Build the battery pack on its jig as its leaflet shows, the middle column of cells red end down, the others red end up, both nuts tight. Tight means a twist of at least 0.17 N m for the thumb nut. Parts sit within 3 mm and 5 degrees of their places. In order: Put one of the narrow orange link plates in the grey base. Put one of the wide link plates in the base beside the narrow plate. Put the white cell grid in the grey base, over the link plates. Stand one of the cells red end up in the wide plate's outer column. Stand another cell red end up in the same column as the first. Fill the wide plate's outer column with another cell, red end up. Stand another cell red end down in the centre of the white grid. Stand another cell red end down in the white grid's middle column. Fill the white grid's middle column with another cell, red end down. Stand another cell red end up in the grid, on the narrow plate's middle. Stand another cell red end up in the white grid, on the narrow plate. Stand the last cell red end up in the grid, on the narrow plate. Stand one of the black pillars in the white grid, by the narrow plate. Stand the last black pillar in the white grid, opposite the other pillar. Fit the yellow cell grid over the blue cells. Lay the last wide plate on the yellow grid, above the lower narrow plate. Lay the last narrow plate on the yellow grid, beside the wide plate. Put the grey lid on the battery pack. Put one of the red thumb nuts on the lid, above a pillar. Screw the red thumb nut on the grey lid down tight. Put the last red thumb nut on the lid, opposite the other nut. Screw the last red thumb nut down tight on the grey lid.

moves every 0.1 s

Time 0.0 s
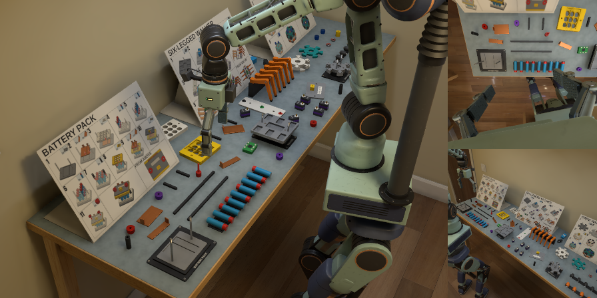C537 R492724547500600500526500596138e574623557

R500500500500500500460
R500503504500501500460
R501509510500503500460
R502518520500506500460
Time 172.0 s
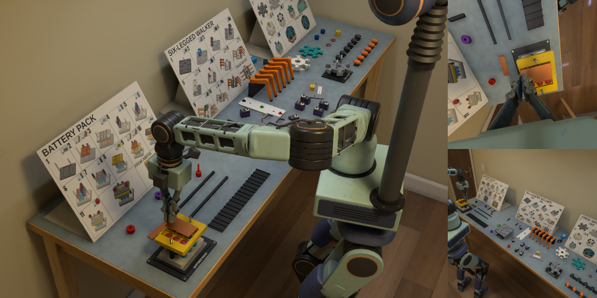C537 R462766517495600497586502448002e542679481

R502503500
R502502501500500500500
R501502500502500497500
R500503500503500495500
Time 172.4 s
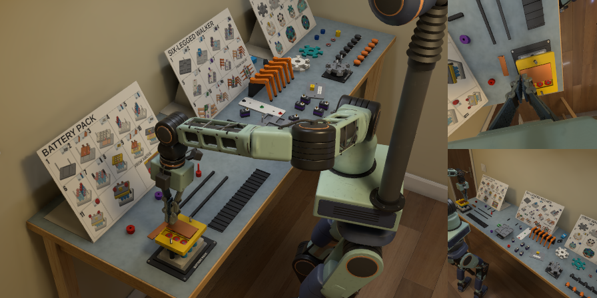C537 R463767518495600497586503448002e543679480

R499503500502500495500
R499503500501500497500
R499502499501500499500
hold
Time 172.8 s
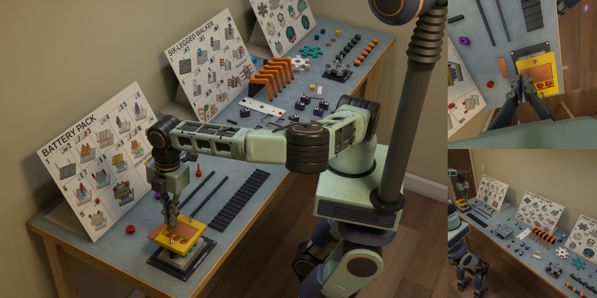C537 R463768517500600499586500448002e541681481

R500500500
hold
hold
R500500500500500500510
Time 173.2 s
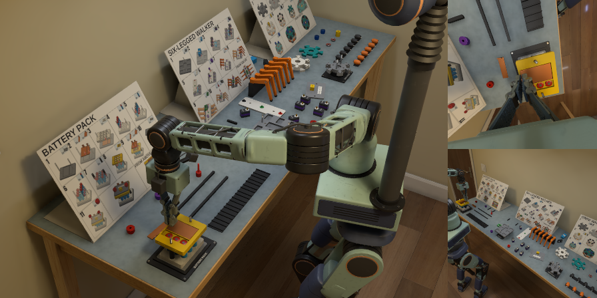C537 R463768517500600500586500448002e541681481

R500500500500500500506
hold
hold
R500499500
R500492500
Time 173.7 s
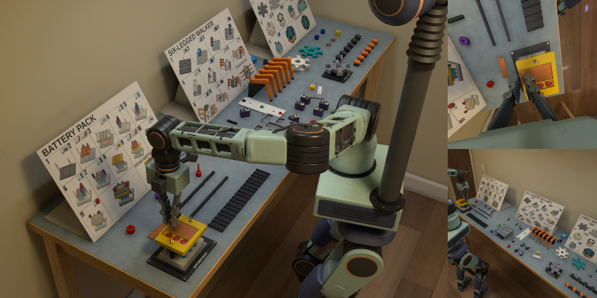C537 R463768517500600500586500448012e541681481

R500484500
R500473501500498500500e503490503
R499467502500496500504e503487505
R499474504500492499500e500487506
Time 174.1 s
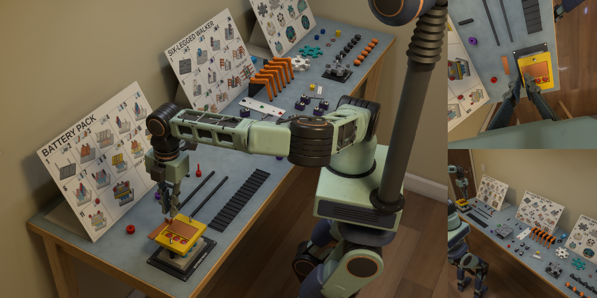C537 R462757518499600500587500451014e542676482

R499486506500487499500e498490506
R498498508500484500500e496494506
R497504509500482500500e495496506
R497506510500481500500e493497506
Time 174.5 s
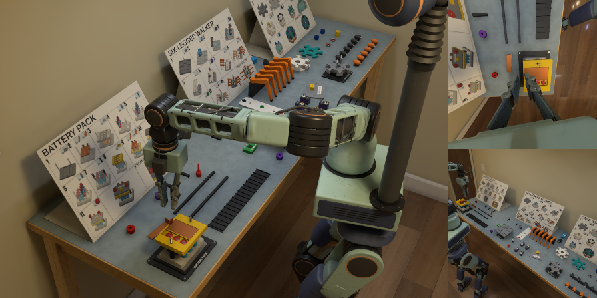C537 R462755521500600500596500472016e541673485

R497506509500480500500e494497505
R498507509500481500500e495497505
R498506509500481500500e495496506
R498506509500480500500e495497506
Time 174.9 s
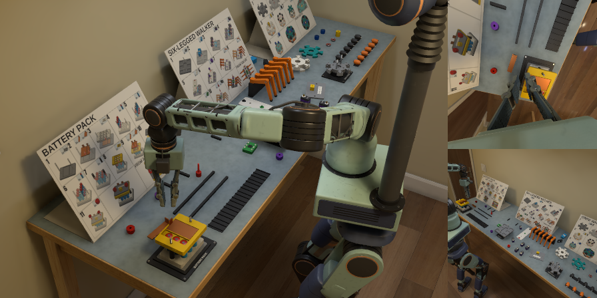C537 R461758525500600499600500502016e538672487

R497506510500481500500e494499505
R497508510500481500500e494498505
R497508509500481500500
R498508510501481500500
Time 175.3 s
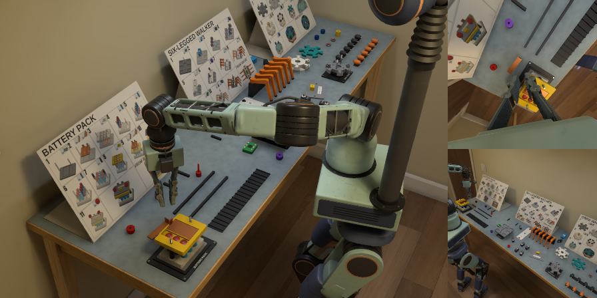C537 R459761529501600499595500530016e535671490

R498509509500480500500
R497511509500481501500
R497514510500481501500e493503505
R498517509500481500500
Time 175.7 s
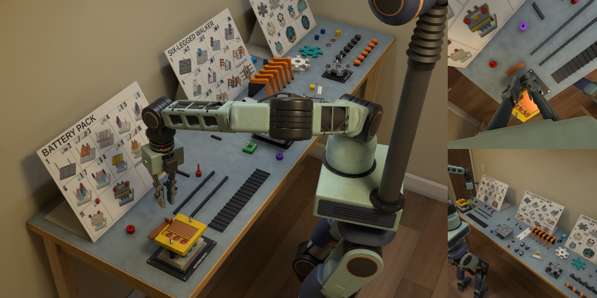C537 R458766533500600500582500557016e532670493

R498520509500481500500
R498521508500482500500
R498521507501485500500
R498517504501490501500
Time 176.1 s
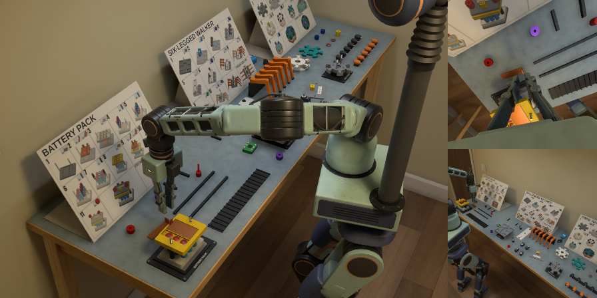C537 R457775537501600500564499576016e528672496

R499512503500495501500
R500506502
R500502500
R500500499500500500500e500503498
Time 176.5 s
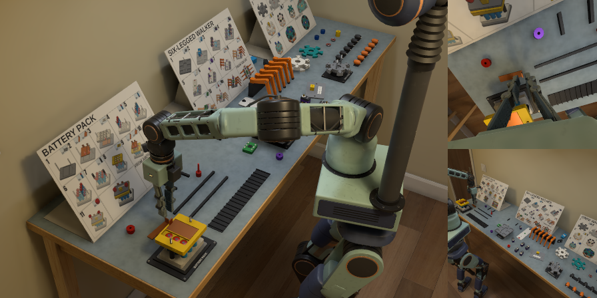C537 R457778537500600500561500579016e526673496

hold
hold
R500505500
R500512501500499500500
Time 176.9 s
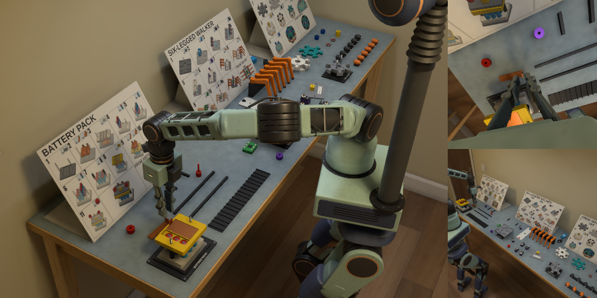C537 R457779537500600500561500579016e526674496

R500518501
R499521500
R499517500
R500510500
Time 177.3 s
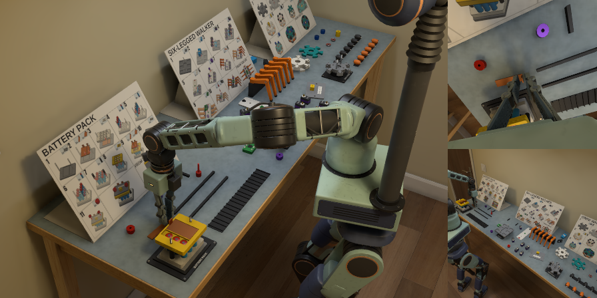C537 R457787537500600500560500580016e524678496

R500504500
hold
hold
R501500500500500500484
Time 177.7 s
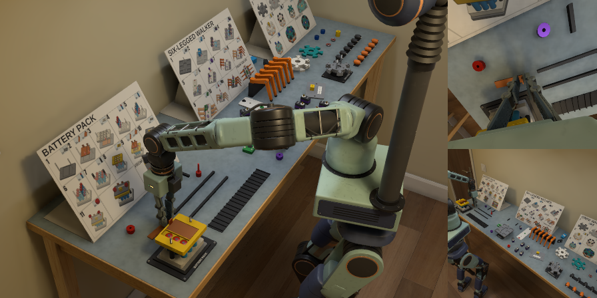C537 R457788538500600500560500580016e524678496

hold
R500500500
hold
hold
hold
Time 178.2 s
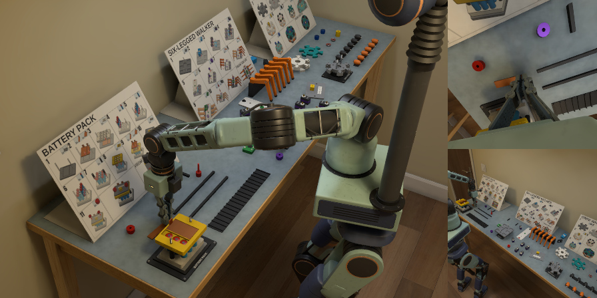C537 R457788538500600500560500580002e524678496

R500492500e502499498
R500482500500499500500e505494498
R500470498500497500500e509485500
R501462497500495500500e511480501
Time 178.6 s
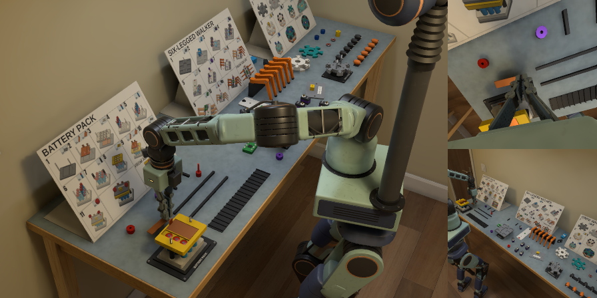C537 R457780537500600500558500581002e526675495

R501460495500490500500e512479502
R500464491500486499500
R500469489500483499500
R500473489500481500500
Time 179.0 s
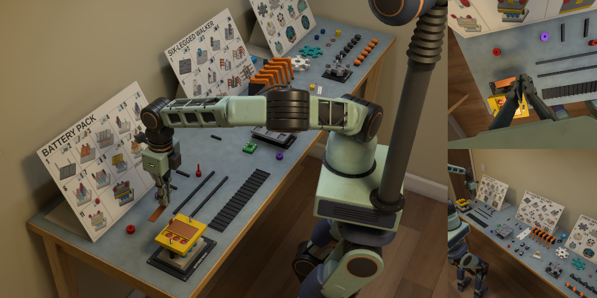C537 R457765534500600500542500591002e531666497

R501478489500480500500
R501483489500481500500e507491501
R500491489500481500500
R500496489500480500500
